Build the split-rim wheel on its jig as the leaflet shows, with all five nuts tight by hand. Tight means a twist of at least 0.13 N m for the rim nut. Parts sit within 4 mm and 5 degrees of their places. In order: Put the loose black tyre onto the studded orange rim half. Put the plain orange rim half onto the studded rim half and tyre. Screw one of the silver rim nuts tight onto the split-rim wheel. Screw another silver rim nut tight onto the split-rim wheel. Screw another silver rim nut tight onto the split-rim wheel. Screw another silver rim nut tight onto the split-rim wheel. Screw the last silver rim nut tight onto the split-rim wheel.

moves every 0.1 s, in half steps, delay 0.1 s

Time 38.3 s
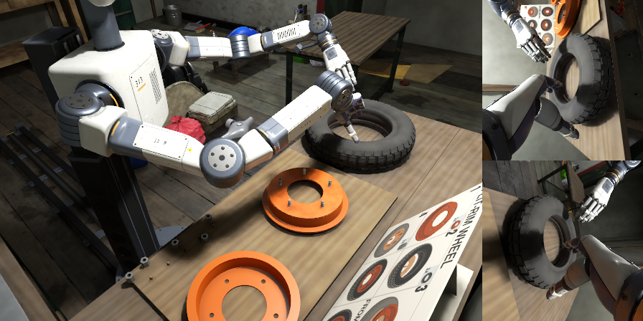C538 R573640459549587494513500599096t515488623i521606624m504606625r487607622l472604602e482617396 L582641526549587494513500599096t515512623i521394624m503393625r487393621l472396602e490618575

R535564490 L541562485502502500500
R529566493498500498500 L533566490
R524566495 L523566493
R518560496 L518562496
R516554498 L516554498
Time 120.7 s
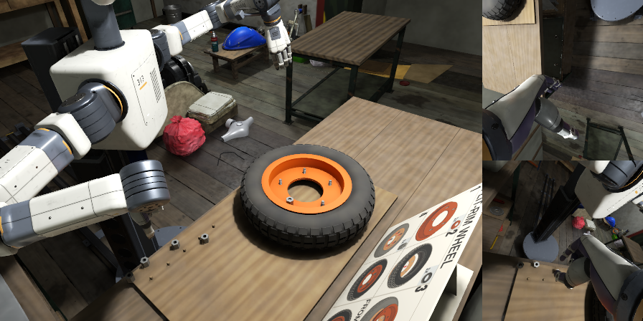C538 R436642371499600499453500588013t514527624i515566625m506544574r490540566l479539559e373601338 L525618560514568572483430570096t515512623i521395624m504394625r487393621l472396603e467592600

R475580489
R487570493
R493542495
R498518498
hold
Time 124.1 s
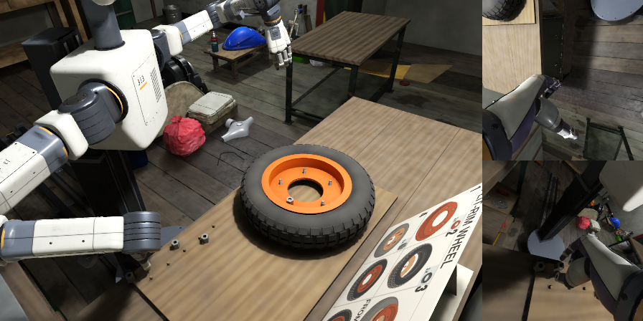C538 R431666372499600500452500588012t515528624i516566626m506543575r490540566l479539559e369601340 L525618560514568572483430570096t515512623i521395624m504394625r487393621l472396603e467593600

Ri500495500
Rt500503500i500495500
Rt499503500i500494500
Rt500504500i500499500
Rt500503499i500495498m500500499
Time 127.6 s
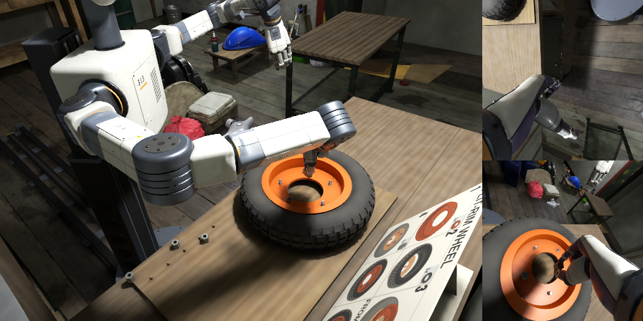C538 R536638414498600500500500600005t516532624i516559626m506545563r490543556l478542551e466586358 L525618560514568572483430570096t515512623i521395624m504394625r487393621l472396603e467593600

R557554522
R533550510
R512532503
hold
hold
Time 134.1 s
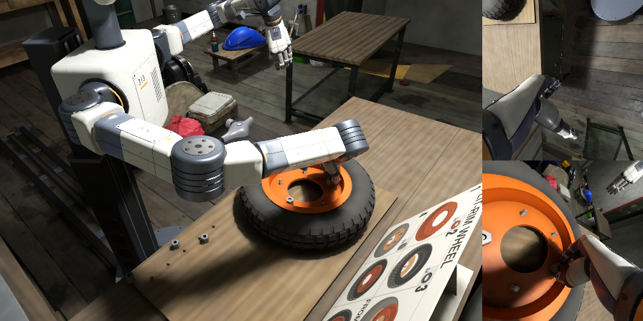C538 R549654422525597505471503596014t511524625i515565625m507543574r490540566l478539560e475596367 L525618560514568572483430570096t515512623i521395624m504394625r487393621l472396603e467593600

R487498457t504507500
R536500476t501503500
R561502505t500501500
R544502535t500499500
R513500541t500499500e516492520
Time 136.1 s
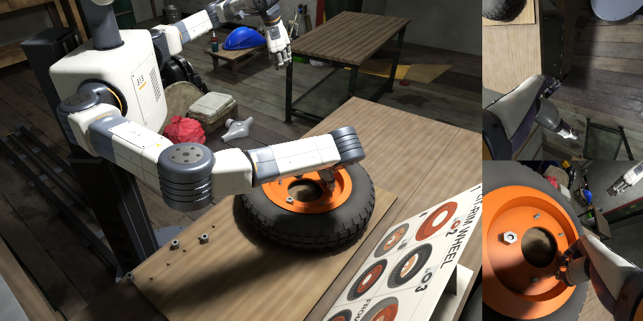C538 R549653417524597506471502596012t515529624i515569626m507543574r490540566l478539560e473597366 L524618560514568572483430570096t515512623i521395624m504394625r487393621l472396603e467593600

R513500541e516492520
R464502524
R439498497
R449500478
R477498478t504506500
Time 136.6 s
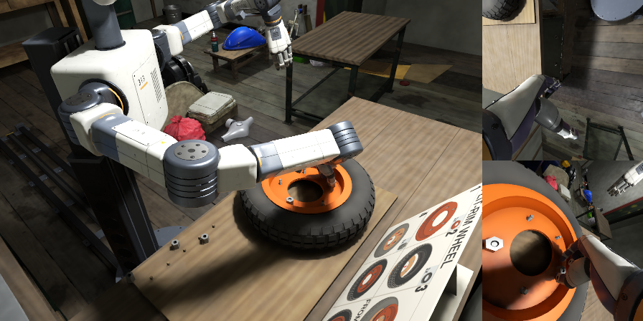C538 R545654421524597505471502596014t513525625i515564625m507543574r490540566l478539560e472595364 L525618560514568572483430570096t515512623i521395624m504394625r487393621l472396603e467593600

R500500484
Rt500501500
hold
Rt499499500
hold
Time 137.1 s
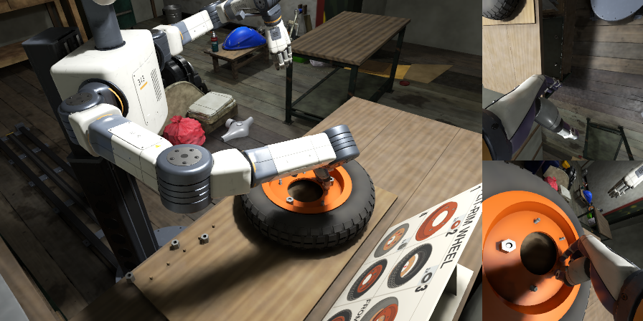C538 R544654418524597505471502596009t515530624i515564625m507543574r490540566l478539560e470596361 L525618560514568572483430570096t515512623i521395624m504394625r487393621l472396603e467593600

hold
hold
hold
hold
R503498488
R512498481
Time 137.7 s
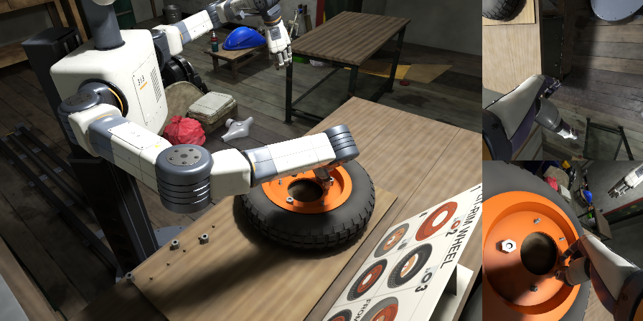C538 R544654418524597505471502596010t515529625i515564625m507543574r490540566l478539560e470596361 L525618560514568572483430570096t515512623i521395624m504394625r487393621l472396603e467593600

R537500490
R556502512
R542502535e538498548
R513502541
R467502526
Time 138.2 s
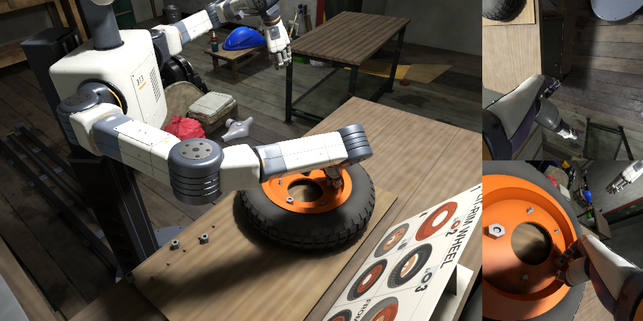C538 R552654420524597505471502596010t515529625i515565626m507543574r490540566l478539560e476596369 L525618560514568572483430570096t515512623i521395624m504394625r487393621l472396603e467593600

R439498495
R452498465t503503500
R487498457t505507499
R536500476t502503499e516502520
R561502507e542500554
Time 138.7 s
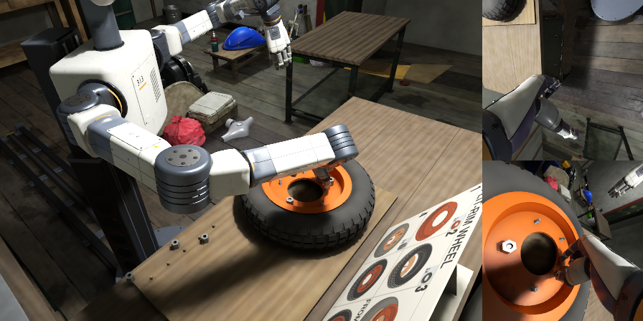C538 R545653416525597505472502596009t515529624i515564625m507543574r490540566l478539560e471596362 L524618560514568572483430570096t515512623i521395624m504394625r487393621l472396603e467593600

R544500537t499499500
R513500543
R464500524
R441498493
R454498465t503503500
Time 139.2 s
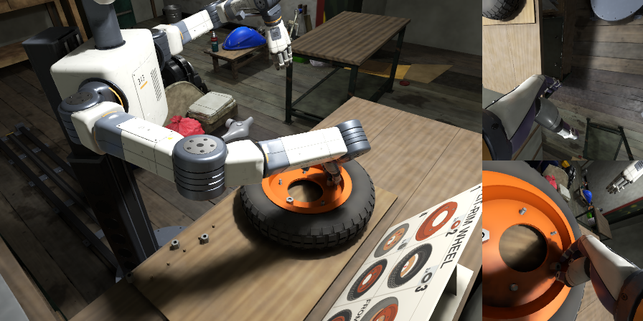C538 R549654422524597505471503596015t510524625i515565625m507543574r490540566l478539560e472596364 L525618560514568572483430570096t515512623i521395624m504394625r487393621l472396603e467592600

R489500459t506507499
R536500476t502503500e516500520
R559502503
R544500533t499500500
R513500541
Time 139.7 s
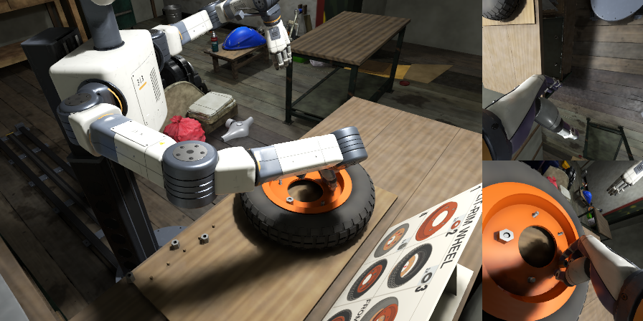C538 R549654418524597506471502596011t516529625i515568626m507543574r490540566l478539560e473596366 L524618560514568572483430570096t515512623i521395624m504394625r487393621l472396603e467593600

R464502524
R439498493
R454498465t503502500e462492452
R489498459t505506499e482496480
R537500476e521502524
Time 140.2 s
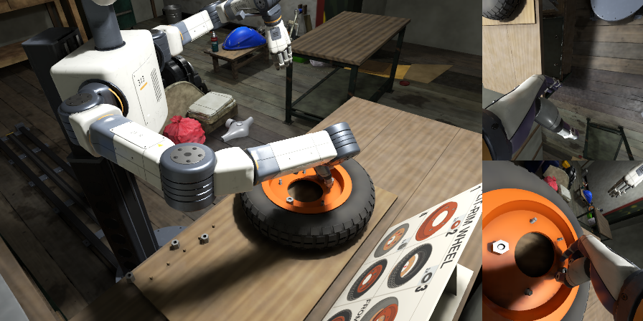C538 R544654419524597505471502596012t514527625i515564625m507543574r490540566l478539560e470596362 L525618560514568572483430570096t515512623i521395624m504394625r487393621l472396603e467593600

R561502505t500501500
R544502535
R513502541
R464502524
R439498493e462488446
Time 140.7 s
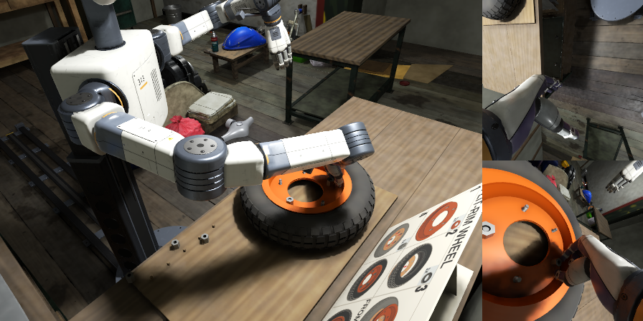C538 R552654422524597505471502596010t515529624i515565625m507543574r490540566l478539560e476597369 L525618560514568572483430570096t515512623i521395624m504394625r487393621l472396603e467593600

R454498465e465490454
R489498459t505506499i500501500
R537500476
R561504505t501500500
R542504535t500499500
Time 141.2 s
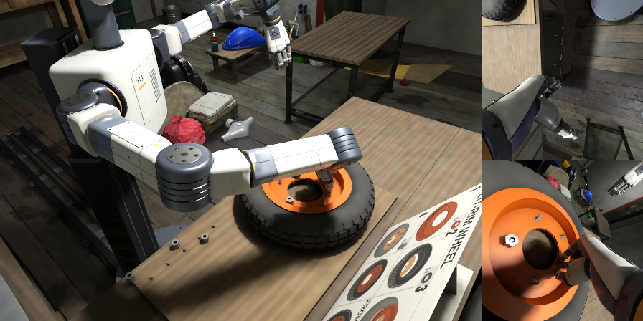C538 R547653416525597505471502596009t516529624i515565625m507543574r490540566l478539560e471596363 L524618560514568572483430570096t515512623i521395624m504394625r487393621l472396603e467593600

R511500541t499499500i499495499
R465500526i500497500e483488476
R439498495e460486448
R454498465t502502500e462492452
R489498457t504505500e484500480
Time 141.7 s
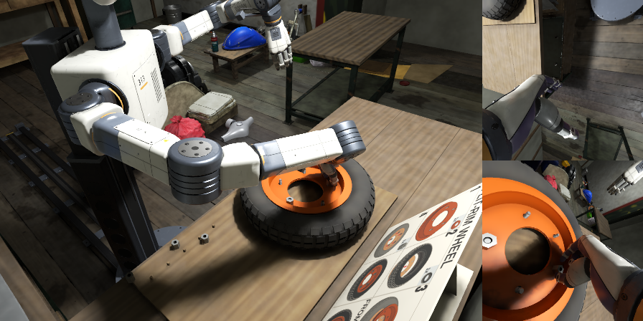C538 R547654421525597505471503596014t511524625i515565626m507543574r490540566l478539560e472595364 L525618560514568572483430570096t515512623i521395624m504394625r487393621l472396603e467593600

R536500476e519504522
R561502507
R542502537
R513500543
R464502524i500498499
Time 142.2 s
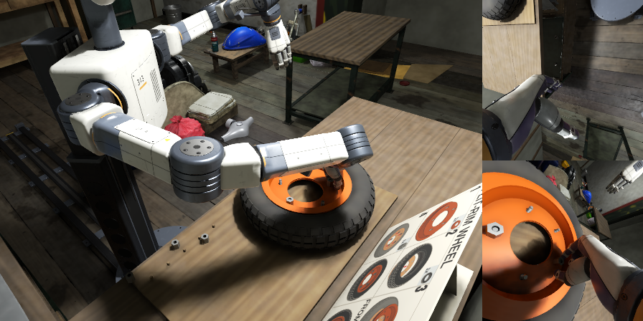C538 R552654419524597505471502596010t515529625i515566626m507543574r490540566l478539560e475596368 L525618560514568572483430570096t515512623i521395624m504394625r487393621l472396603e467593600

R441498493
R454498465e462492452
R489498459e484494480
R537500474
R561502501
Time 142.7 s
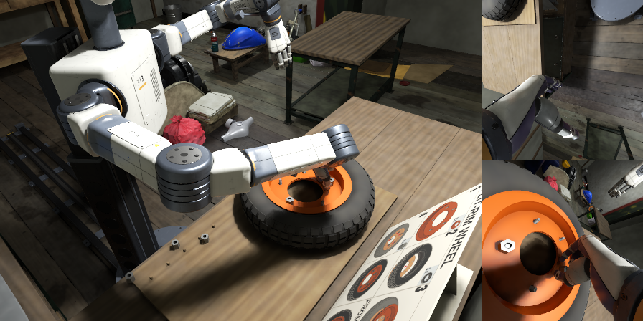C538 R545653417525597505471502596010t515528625i515564625m507543574r490540566l478539560e470595361 L524618560514568572483430570096t515512623i521395624m504394625r487393621l472396603e467593600

R543502521
R514502519500500498500
R487502512500484500500
R482498500500468500500
R488498497500458500500
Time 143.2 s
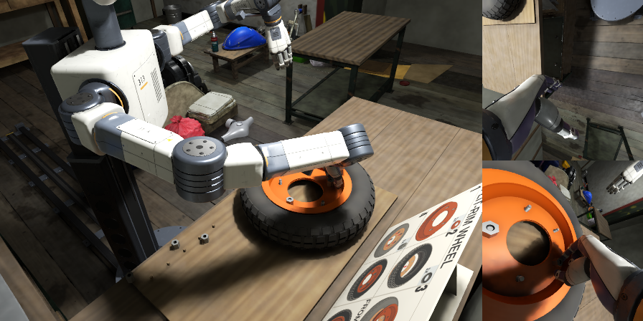C538 R551654420524597506468502595010t515529625i515565625m507543574r490540566l478539560e475597368 L525618560514568572483430570096t515512623i521395624m504394625r487393621l472396603e467593600

R494500497500460500500e522498532
R498502500500472500500
hold
R498500498
hold
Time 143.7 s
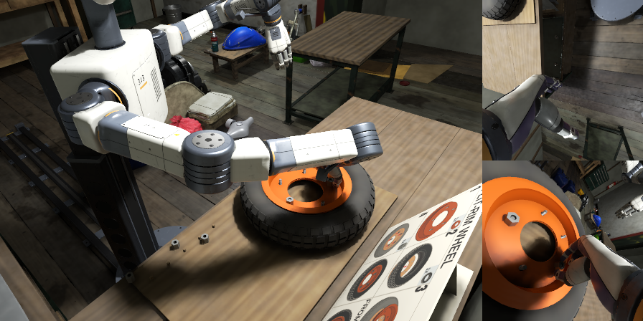C538 R549654419522597512444502583010t515529625i515565625m507543574r490540566l478539560e479597374 L525618560514568572483430570096t515512623i521395624m504394625r487393621l472396603e467593600

hold
hold
hold
hold
hold
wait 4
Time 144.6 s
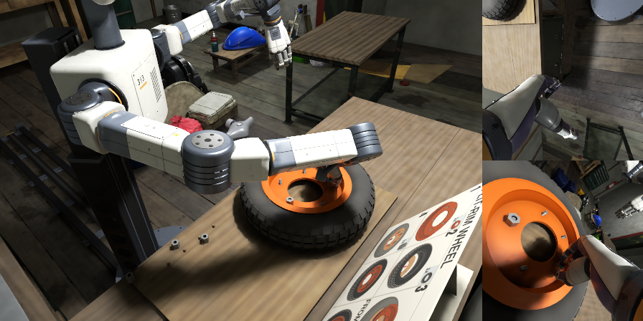C538 R549654419522597512445502583010t515529625i515565625m507543574r490540566l478539560e479597374 L525618560514568572483430570096t515512623i521395624m504394625r487393621l472396603e467593600

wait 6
R500500502t500506499i500496500
hold
Ri500496500
R500500502500502500500t499499500
R500500502500516500500t501515495i502485495m500500499r500501498l501500499
R500500502500532500500t503531486i505471486m500500497r500500497l501500497
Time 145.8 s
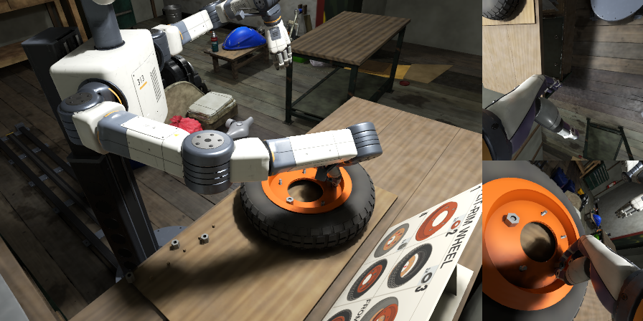C538 R549654420522597511448502585004t515532624i516560625m507543574r490540566l479539559e478597373 L525618560514568572483430570096t515512623i521395624m504394625r487393621l472396603e467593600

R498500502500540500500t505542477i508463477r500500497
R498498502500542500500m500500497r500500497l501500497
R498498502500542500500t507541478m500500497r500500497
R500498502500542500500t509541477i507464478m500500497r500500497l500500498e476484466
R500498502500542498500i507465479m500500497r500500497l500500498
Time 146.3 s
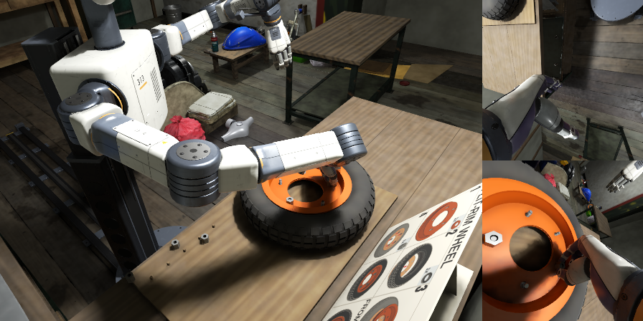C538 R549654420524597504477502597002t511534624i517558624m507543569r490540561l479540555e473596365 L525618560514568572483430570096t515512623i521395624m504394625r487393621l472396603e467593600

R500498502500542498500
R500498502500542500500t511542477m500500497r500501497l500501498
R502498502500542500500e486474485
R502498502500542500500t513542476m500500497l500501498
R502498502500542498500
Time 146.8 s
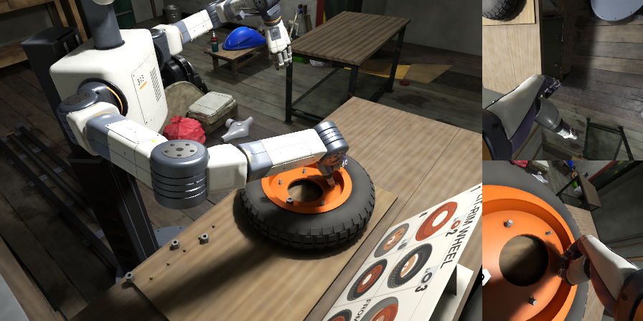C538 R549654420523597494516502599002t510534624i517558624m507543565r490541557l479541552e468590359 L525618560514568572483430570096t515512623i521395624m504394625r487393621l472396603e467593600

R502498502500542498500t514542476m500501498r500501499l500501499
R502496502500542498500
R502498502500544500500e499444510
R502496502500542500500t516542476i507466480m500501500r499502499
R502496500500528500500
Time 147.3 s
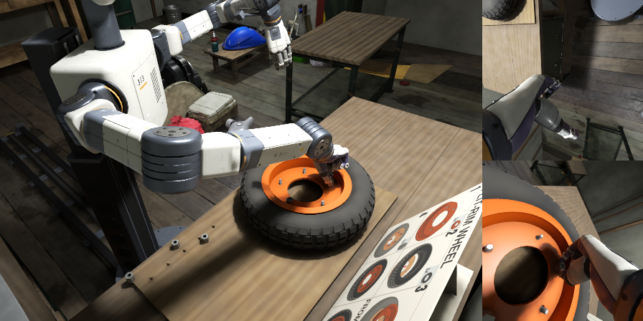C538 R549654421521597487546502589002t508534623i517557624m507544563r490542556l478542551e467583359 L525618560514568572483430570096t515512623i521395624m504394625r487393621l472396603e467593600

hold
Rt519543476i507468481
hold
hold
Rt520543475
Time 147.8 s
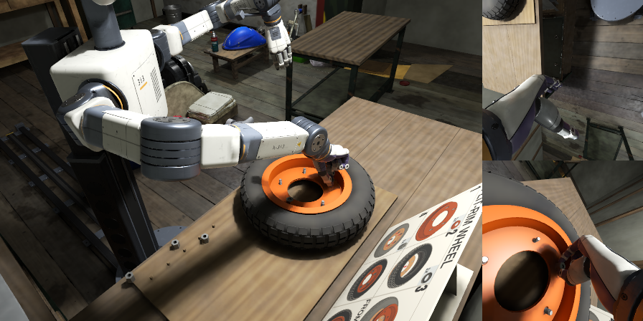C538 R550654421520597486553501585003t508533624i517557624m507545563r490543556l478542551e467578360 L525618560514568572483430570096t515512623i521395624m504394625r487393621l472396603e467593600

hold
hold
hold
Rt521543474i507468482
hold
hold
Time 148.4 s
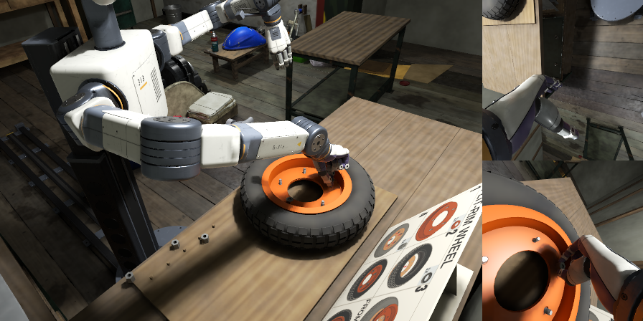C538 R550654421520597486553501585003t510533624i517557624m507545563r490543556l478542551e467578360 L525618560514568572483430570096t515512623i521395624m504394625r487393621l472396603e467593600

R500498498498500500500t519543476i506469483
R500496498498492500500t511522493i502484494
R500496498498484500500t500499500i499500500
R500496498500480500500t500498500i500502500
R500496498500478500500t500496500i500504500
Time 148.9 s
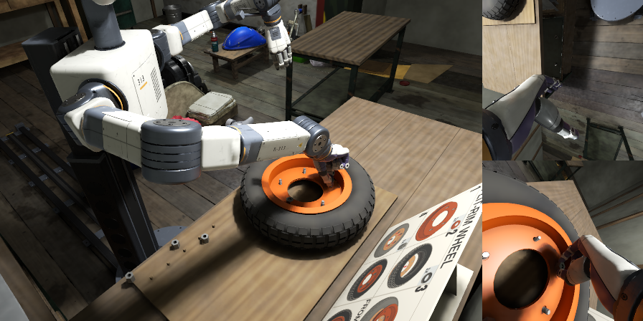C538 R550654421521597487546502589006t509531624i516559625m507545563r490543556l478542551e467581359 L525618560514568572483430570096t515512623i521395624m504394625r487393621l472396603e467593600

R498494498500478500500t502493500i500506500m500499503r500498502l500499502
R498490500500480500500t504495500i499508500r500499504l501498503
R498480500500484500500t504498500i499504501m500500506r501497505l501498505
R496470498500488500500t503501500i499500501m499500506r500499506
R492454497500492500500m499500506
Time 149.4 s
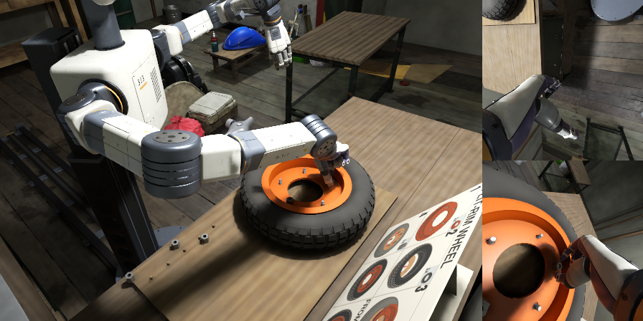C538 R549651420523597490532502595015t513525624i516568625m507544567r490541560l479540554e466585358 L525618560514568572483430570096t515512623i521395624m504394625r487393621l472396603e467593600

R483440494t501501500i500499500m500500502r500501503l500500502e485472490
R460434486500494502500m500500502r500500502e465462476
R433442475501490506500m500500502r500500502l500500502
R407462464501484508500
R395482460501480510500m500500502
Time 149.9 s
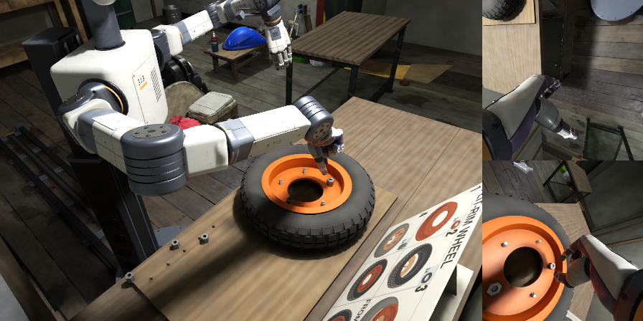C538 R542638418523597492526502596013t515527624i515566626m506544572r490540565l478539558e460579353 L525618560514568572483430570096t515512623i521395624m504394625r487393621l472396603e467593600

R390496456501480510500e421508447
R388500456499478510500l501500501e420510451
R386500457499478510500e416512455
R386502457501478512500e415518459
R386502457501480512500
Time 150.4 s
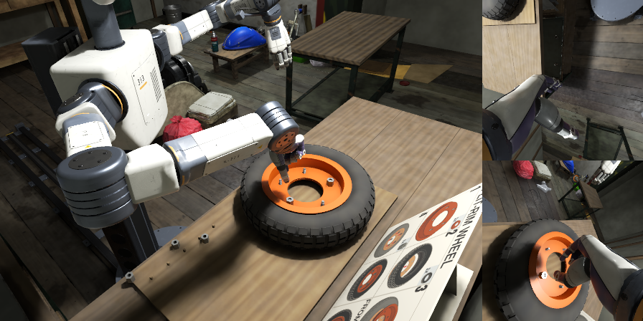C538 R516635407517598495509504600013t515527624i515566626m506544574r490540566l479539560e441581340 L525618560514568572483430570096t515512623i521395624m504394625r487393621l472396603e467593600

R388502456501478512500
R386502457499478512500
R386502455499478512500
R384502457501478510500
R387500459501478510500
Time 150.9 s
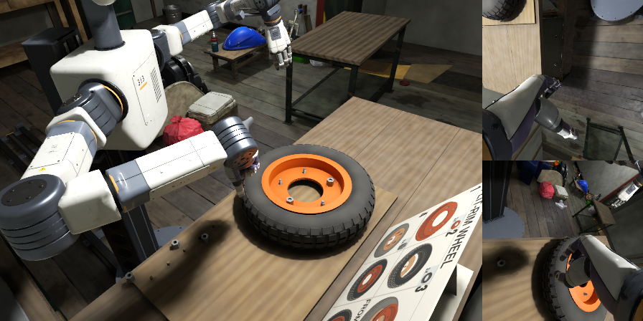C538 R485635395509600498489503599013t515527624i515566626m506544574r490540566l479539560e414589332 L525618560514568572483430570096t515512623i521395624m504394625r487393621l472396603e467593600

R387500459499478512500
R390502456499480512500
R395518460501480510500
R405536464501482510500
R427562474499488508500e433530514
